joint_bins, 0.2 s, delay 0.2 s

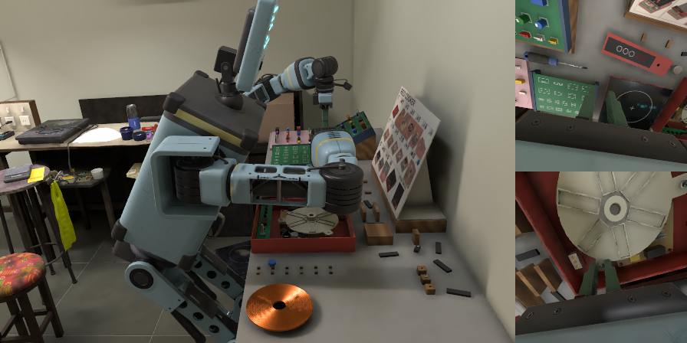R joints 117 10 -89 109 87 -92 -166, 386 25 52, -1 0 -100, -100 9 1, 14. L joints 127 75 -74 117 103 -110 44, 409 383 195, 0 0 -100, -1 -100 0, 21. Torso joints 361. Base. Camera 323 -1150 673, -11 91 -39, 99 9 -7

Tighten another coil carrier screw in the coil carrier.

128 128 128 127 128 128 131 0 128 128 128 128 128 128 128 48 128 128 128 128
